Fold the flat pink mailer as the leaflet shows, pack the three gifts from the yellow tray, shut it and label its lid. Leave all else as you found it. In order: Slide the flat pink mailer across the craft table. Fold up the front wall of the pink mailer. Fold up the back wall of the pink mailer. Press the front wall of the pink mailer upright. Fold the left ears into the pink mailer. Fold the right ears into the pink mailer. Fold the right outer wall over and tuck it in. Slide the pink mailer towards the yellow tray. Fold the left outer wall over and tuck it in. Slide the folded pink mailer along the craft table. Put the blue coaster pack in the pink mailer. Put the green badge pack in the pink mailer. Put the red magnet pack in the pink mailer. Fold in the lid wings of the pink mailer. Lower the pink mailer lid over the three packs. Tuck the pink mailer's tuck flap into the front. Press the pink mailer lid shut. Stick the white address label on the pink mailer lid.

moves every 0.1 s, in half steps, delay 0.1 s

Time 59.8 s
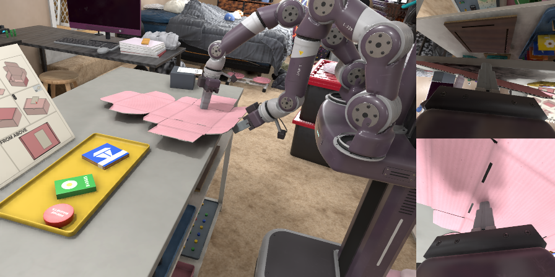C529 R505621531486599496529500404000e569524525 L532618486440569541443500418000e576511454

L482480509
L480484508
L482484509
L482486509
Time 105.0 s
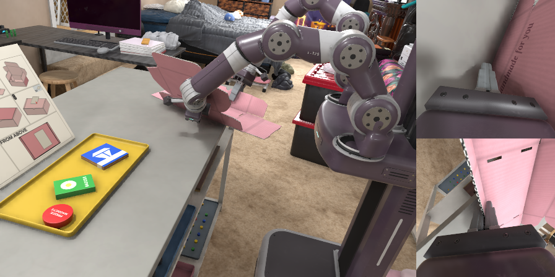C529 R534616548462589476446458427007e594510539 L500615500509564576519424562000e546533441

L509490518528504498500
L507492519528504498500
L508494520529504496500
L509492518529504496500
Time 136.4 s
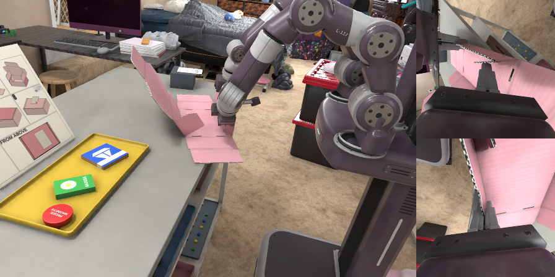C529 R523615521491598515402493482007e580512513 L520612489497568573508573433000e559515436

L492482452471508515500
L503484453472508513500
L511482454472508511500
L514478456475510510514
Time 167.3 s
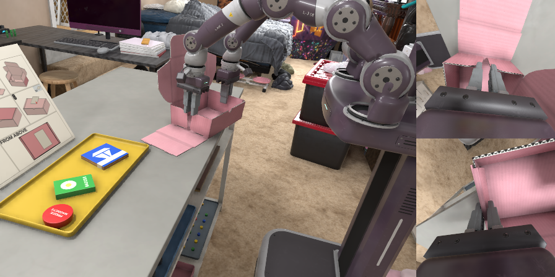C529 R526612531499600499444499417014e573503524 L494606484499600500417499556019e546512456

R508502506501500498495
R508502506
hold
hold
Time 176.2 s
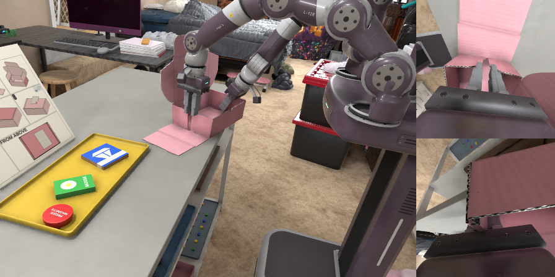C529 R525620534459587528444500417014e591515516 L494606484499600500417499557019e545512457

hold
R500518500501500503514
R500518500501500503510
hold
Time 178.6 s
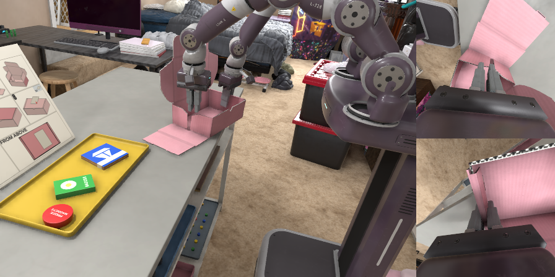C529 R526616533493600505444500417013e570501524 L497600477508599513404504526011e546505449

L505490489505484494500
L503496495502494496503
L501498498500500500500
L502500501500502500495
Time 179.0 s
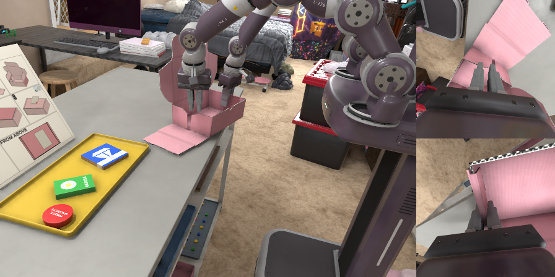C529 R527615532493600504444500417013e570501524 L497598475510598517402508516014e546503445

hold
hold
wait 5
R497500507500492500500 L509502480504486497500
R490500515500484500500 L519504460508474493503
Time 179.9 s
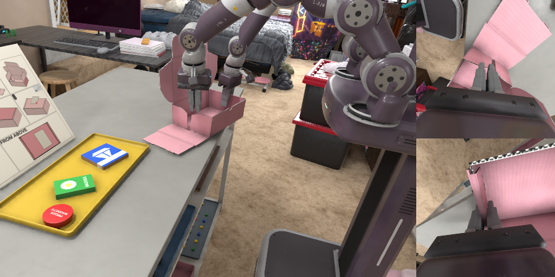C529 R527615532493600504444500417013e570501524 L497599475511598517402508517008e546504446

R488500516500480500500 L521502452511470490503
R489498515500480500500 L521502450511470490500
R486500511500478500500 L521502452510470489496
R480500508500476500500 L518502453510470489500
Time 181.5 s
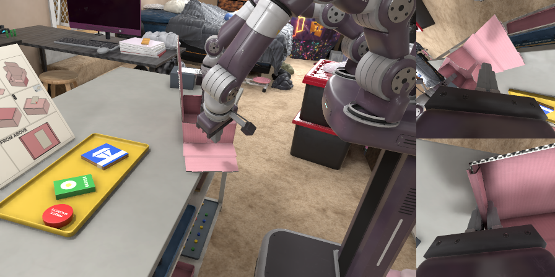C529 R505615519493600499509500400013e561513517 L513602433504584555431542441000e551498410

L514518462509470491500
L512532475510470489500
R501500503500498500500 L512538479510470489500
L510538478509468491500
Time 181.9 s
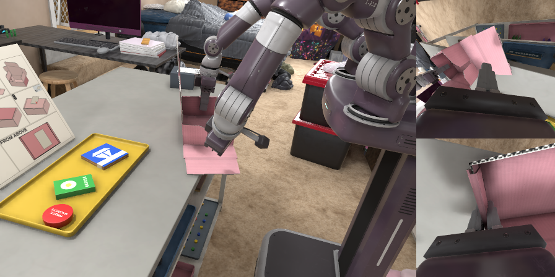C529 R504615518493600499509500400013e561513517 L515606424496579562450552431000e552502402

L510538478509468491500
L508538477511470492500
L508542477511470492500
L507538477509470491500
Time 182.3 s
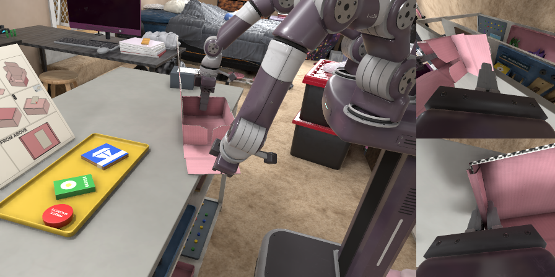C529 R504615518492600499510500401013e561513517 L517615419487574566472561426000e551510394

L506522487505482494500
L504506497501494498500
hold
hold
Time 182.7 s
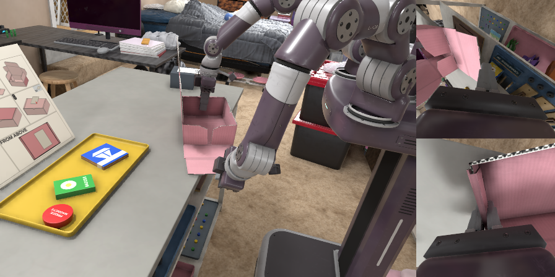C529 R504615518492600499510500401013e561513517 L518621416481572567486565426000e552515390

hold
hold
L501496503
hold
hold
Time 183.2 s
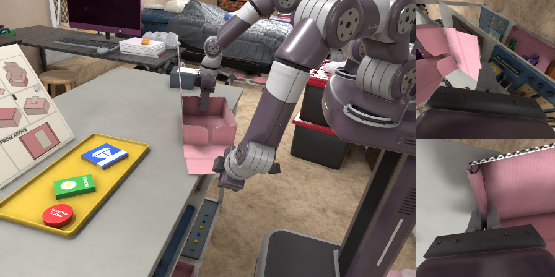C529 R504615518492600499510500401013e561513517 L517620416481572567485565426000e552515390

hold
L501526516504488497500
L502554534508474493500
L501564540509468491500
L501558540509470491500
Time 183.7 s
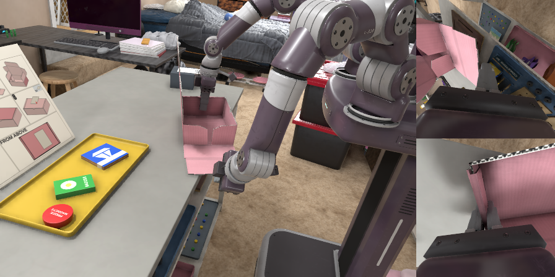C529 R504615518492600499510500401013e561513517 L517626420477571567494568427000e550520391

L502530532504482495500
L503496521
L498464508
L496444500
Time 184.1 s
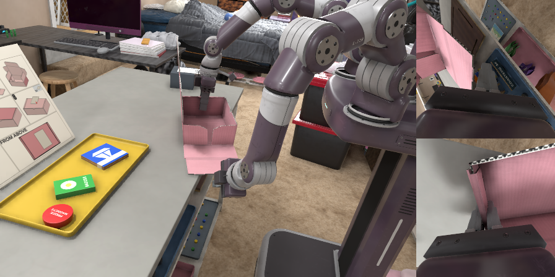C529 R504615518492600499510500401013e561513517 L517633426470569566507570429000e548526394

L493434501
L492428507502500501500
L491424520
L488424530
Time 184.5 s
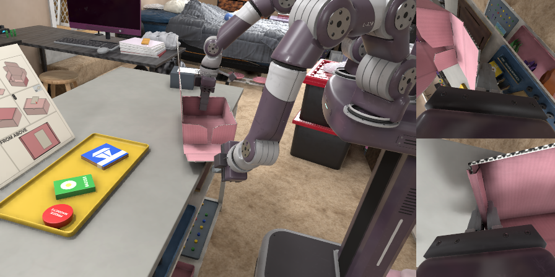C529 R504615518492600499510500400013e561513517 L515620427470569566507570429000e552514397

L487428536
L488436543
L492446549
L497452554
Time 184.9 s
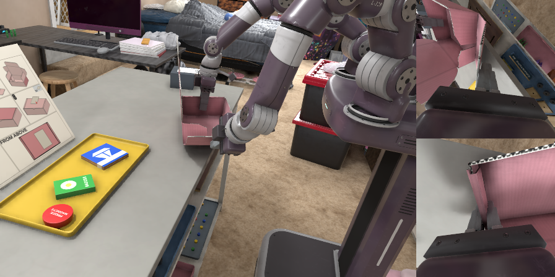C529 R504615518492600498510499400013e561513517 L512605434470569566507570429000e555501405

L497460554
L495466553501500498514
L497480547503502499500
L500492542503504499524
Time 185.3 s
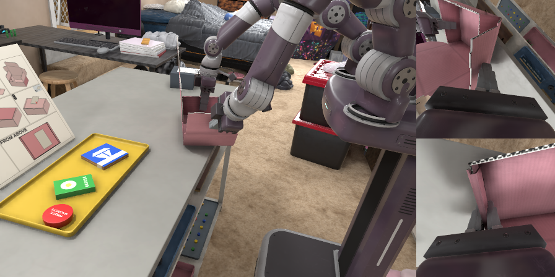C529 R504615518492600499510500400013e561513517 L511596445470569565508570429006e559494413

L499500539504504497500
R503498499 L498502541502502496514
L497510543501502498500
L498516541501504498500
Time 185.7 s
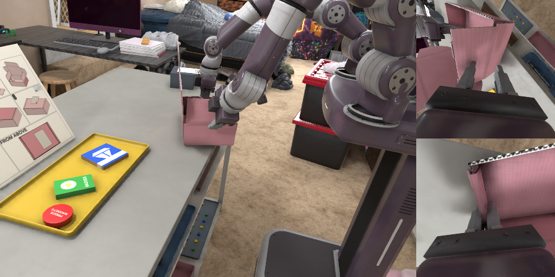C529 R504615518492600499510500401013e561513517 L510596455473569567508571430044e557494418

L502520538502504496500
L501522536502504496500
L501520525492506494500
L501512512485508490500
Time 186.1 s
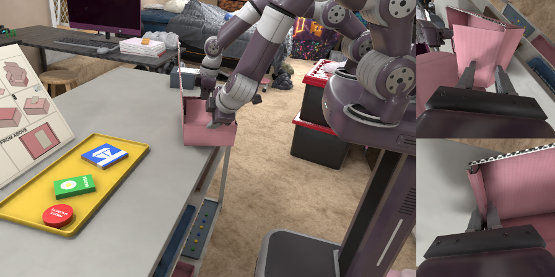C529 R504615518492600499511500401013e561513517 L509600463477569569507572431044e554498423

L501508507487506494500
hold
hold
L501502503502498501500
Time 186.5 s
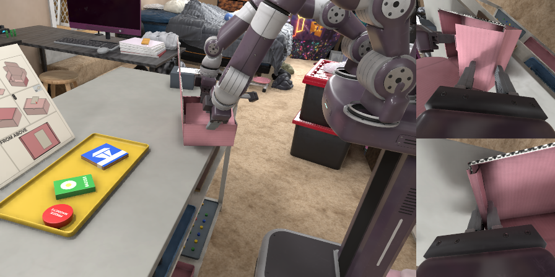C529 R504616518492600499510500401013e561513517 L509602464483576563508565424045e553497426

hold
hold
L502506505489504495504
L501512507479508488500
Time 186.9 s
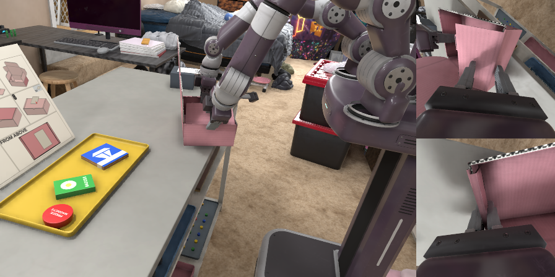C529 R504616518491600499510500401013e561513517 L509602464482575564508565425045e553497426

L500516509476508486500
L500516504473506487496
L501518503471502491500
L501518503469500496500
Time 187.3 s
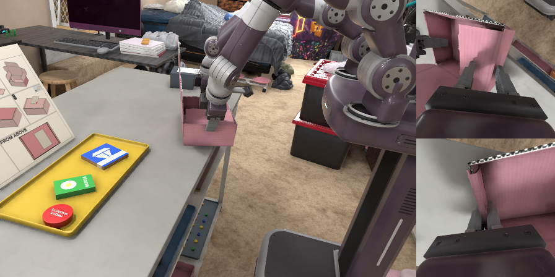C529 R504616518491600499510500401013e561513517 L509604465494587550509550414045e550496431

L501518503468500498500
L501516503470500499495
L502518501470500499500
L502520501472500498493
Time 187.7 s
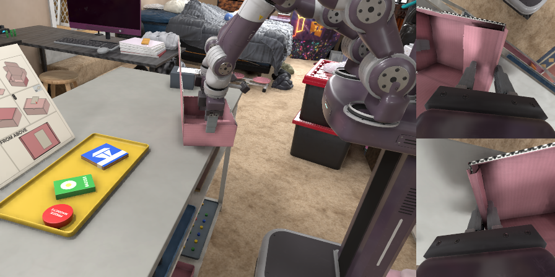C529 R504616518490600500510501401013e561513517 L509607465497596528510528404041e549495439

L500522500477500498500
L500522500478500500490
L498522495479498512500
L497528492482498525493
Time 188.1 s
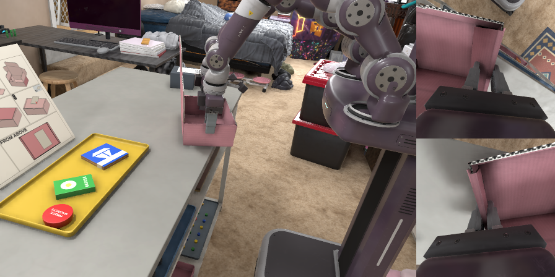C529 R504616519490600500511501401013e561513517 L509610464499600507510507401027e548496445

L497534492487500532500
R503498495 L496536498493500532496
L499530497498500532500
L502532496496498531490
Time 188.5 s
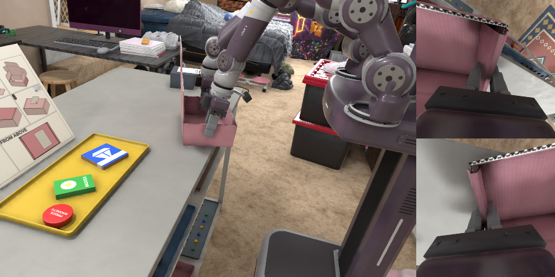C529 R504616518491600499510500401013e561513517 L508613462477597497510500401023e552497449

L503530495494498531490
R502494496500500496500e499498497 L503530493492498531490e567564490
L504528491491498524500
R500494496 L504530491
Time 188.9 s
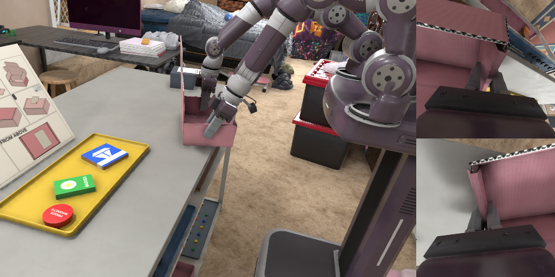C529 R504616519491600499510500400013e561513517 L507614463453588499509504401023e567505445

hold
L507530490
hold
hold
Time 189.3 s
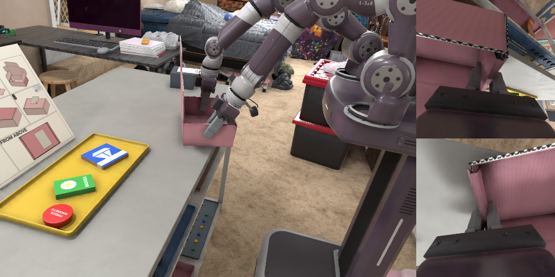C529 R504616518491600499510500401013e561513517 L507614463449586499509504400022e570507444

L507534490490496498508
L507538490
L505540489492496498508
L505540489
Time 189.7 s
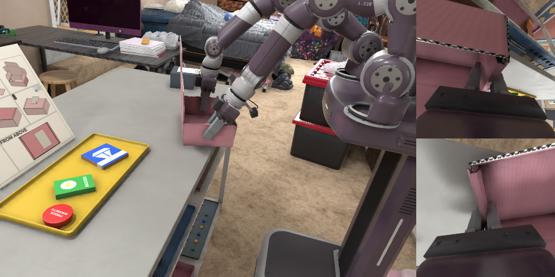C529 R504616518491600499510500401013e561513517 L507615463449586497510503401025e570508445

R502496496 L504536491495498497508
L505534489
L505530489495500496508
L505526489
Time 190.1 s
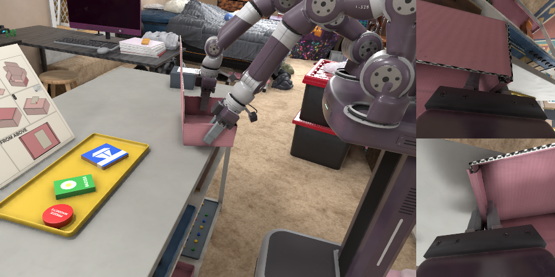C529 R504616518491600499510500401013e561513517 L507618462449586496511502401026e570511446

L505524489
hold
hold
L503512495496498500514
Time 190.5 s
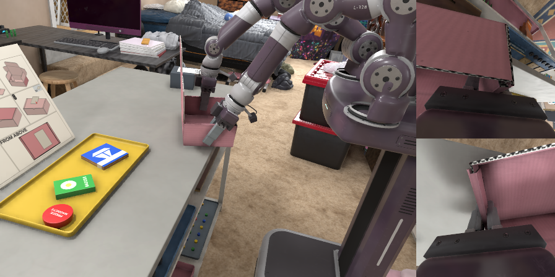C529 R504616518491600499510500401013e561513517 L507619463450586497510502401027e569511446

L502504501
L498496504496500503487
L498490504498500504480
L499490497
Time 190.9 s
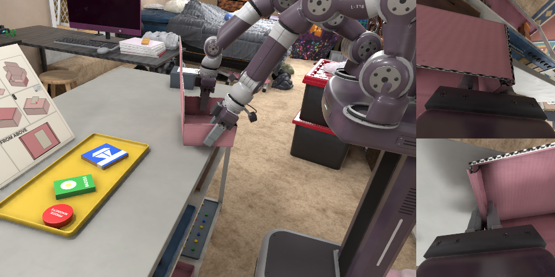C529 R504616518492600500511500401013e561513517 L507619463451587495510500401028e568510446

L500490496496500503490
L501492494
L500492496496500503490
hold
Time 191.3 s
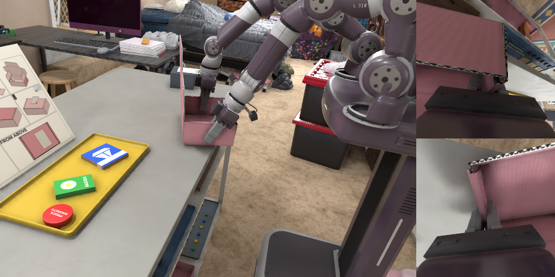C529 R504615518492600499510499401013e561513517 L507618462451587496510501401019e569509445

L500494500496498503493
L500494500498498504493
L499494502499500502493
hold
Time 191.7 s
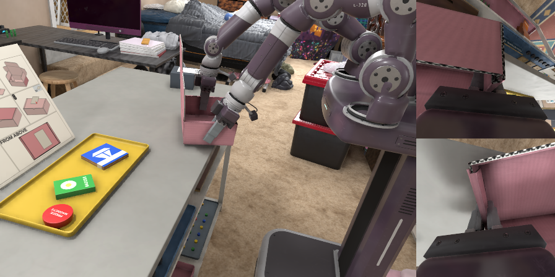C529 R504615518492600499511500401013e561512517 L508617461451587494511500401013e569509446

hold
L498500504501500503507
L498504504
L501508503
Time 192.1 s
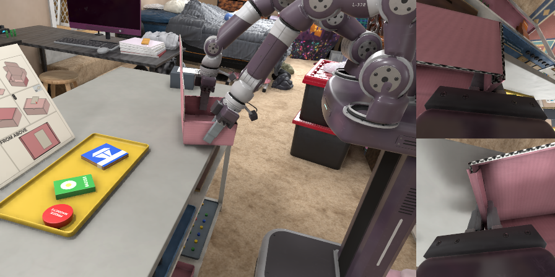C529 R504615518492600499510500401013e561513517 L508618461451587494511499401013e568509446

L501508503
L501508503
L501514503
L501518503
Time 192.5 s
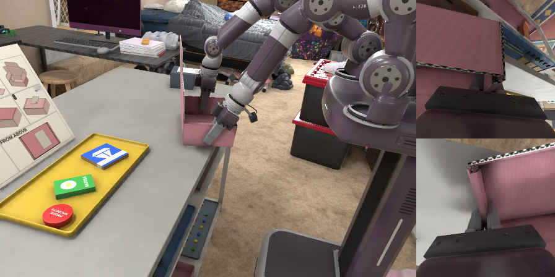C529 R504615518492600500510501401013e561513517 L508619461451587495510500401013e569510446

L501520503499500502507
L501522503
hold
hold
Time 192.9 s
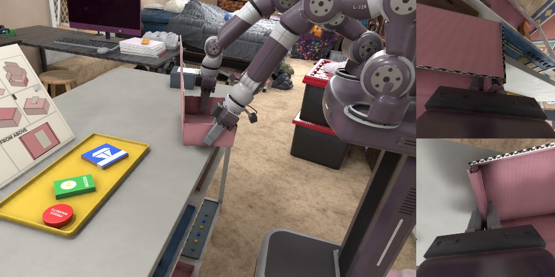C529 R504615518492600500510501401013e561513517 L508619461451587495511501401014e568511446

hold
hold
hold
L500518500498500504515
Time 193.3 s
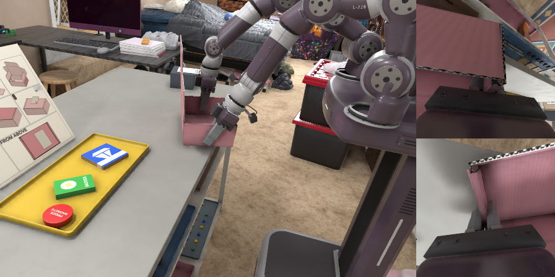C529 R504615518491600500510501401013e561513517 L508620461451587495511500401014e568511446

L500518500498500504510
L498516499
L496514498
L496510498497498505504
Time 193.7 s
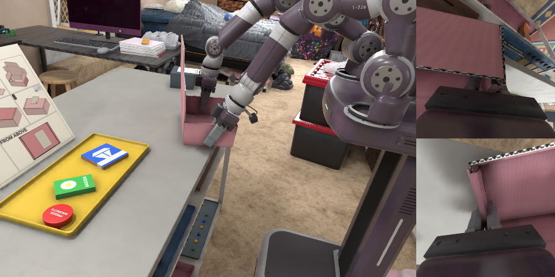C529 R504615518490600500510501401013e561513517 L508620462452587496510501401024e568511446

L495500496
L495490496
L496484498
L500484500
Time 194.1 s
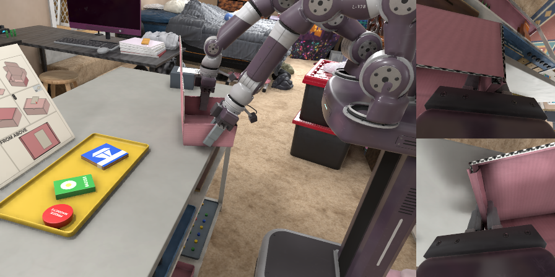C529 R504616518492600499510500401013e561513517 L507619461451587495510501401028e569510445

L503488499499500502500
hold
hold
hold
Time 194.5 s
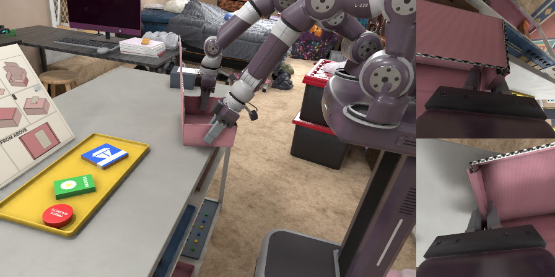C529 R504615518493600499510500401013e561513516 L507617461450586495511500401028e569509445

hold
hold
hold
L501500498
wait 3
L506482501501500494505
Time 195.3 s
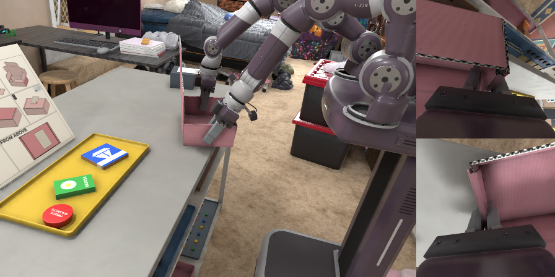C529 R504616518493600499510500401013e561513517 L507617461450586495511500401028e569509445

L509466500502500486500
L510462498502500481500
L512462499500500480500
L511460501501500479500
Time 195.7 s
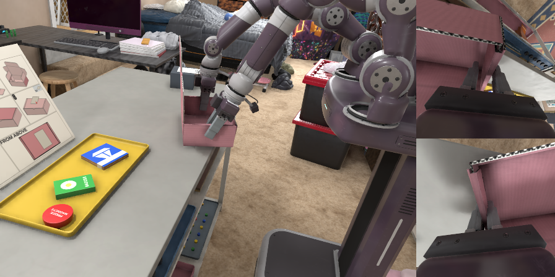C529 R504615518493600499510500401013e561513516 L508611461458591496510500401033e566500446

L509460500502500477503
L509460495501502479500
L511462492501504479512
L509472476502506481500
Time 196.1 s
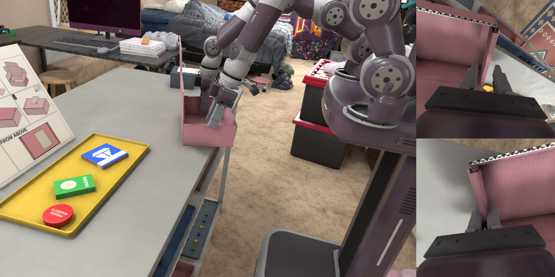C529 R504616518493600499510500401013e561513516 L510603461472596497510500400036e559488447

L505482458502510487511
L500488449501512489500
L498490448500512491511
L497490450500512491500
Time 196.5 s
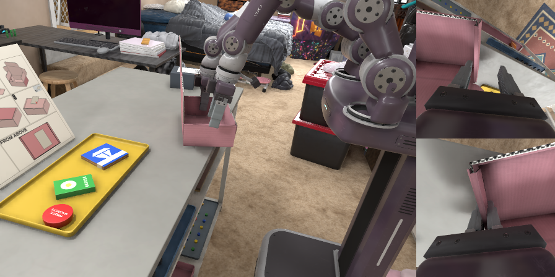C529 R504615518493600499510500401013e561513516 L511598453483599500503500400059e558484440

L495490449498512490506
L480494449498512495500
L464496450499514497506
L458498449499514497500
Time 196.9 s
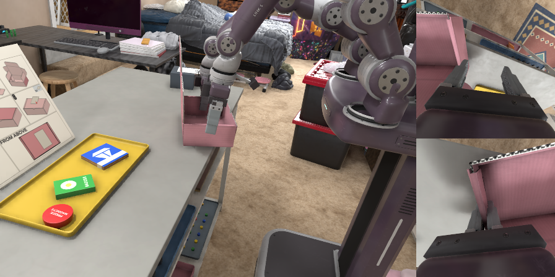C529 R504616518493600499510500401013e561513516 L508597442489599501493500400076e556484433

L458500449498512499506
L458502449498512499500
L456502448498514499506
L457500451498514499500
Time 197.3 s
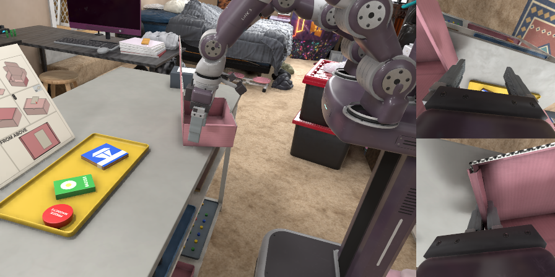C529 R504616518493600499510500401013e561513516 L498597430492600502483501401088e550488427

L461498457498512499500
L476498475
L494498493
hold
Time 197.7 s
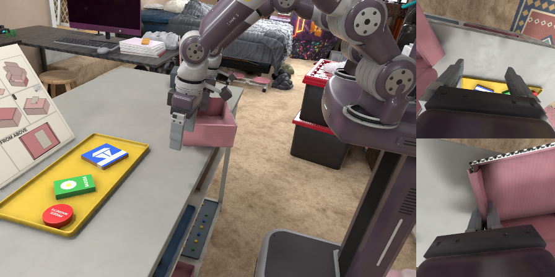C529 R504616518493600499510500401013e561513517 L490597421493600502474501403094e546493422

hold
hold
L502498501
hold
R505498503 B501501500
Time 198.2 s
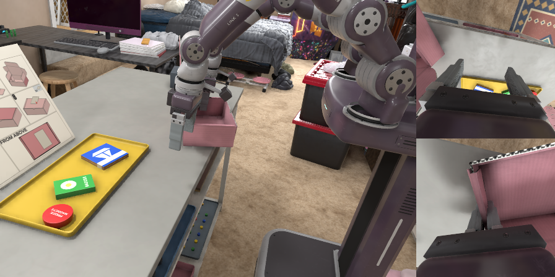C529 R504616518493600499510500401013e561513516 L490597421493600502475500403094e546493422

R507498503 B502502500
R509498504 B503502500
R514498504 B504503500
R515498505 B506504500
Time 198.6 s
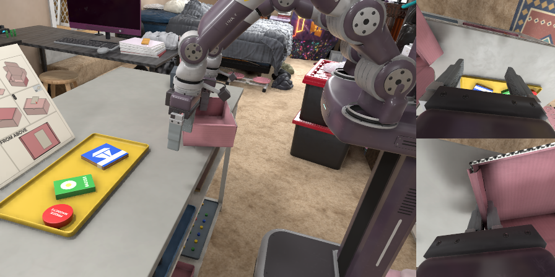C529 R504616518493600499510500401013e560512516 L489597421493600502475500403094e545493421

R517498506 B507505500
R518498509 B507506500
R522498510 B508507500
R524496509 B509507500
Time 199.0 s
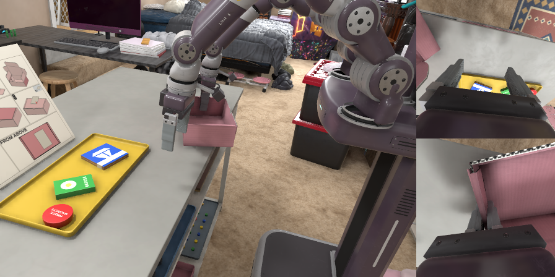C529 R504616518493600499510500401013e558510516 L485597419493600502475500403094e542493420

R524498509 B510507500
R525498512 B510508500
R528498511 B511509500
R531498510 B512509500
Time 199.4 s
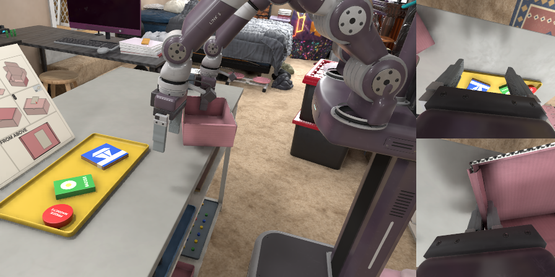C529 R504616518493600499510500401013e555507515 L480597417493600502475500403094e537493418

R532498513 B512509500
R531498515 B512510500
R532498513 B513510500
R532496513 B513510499
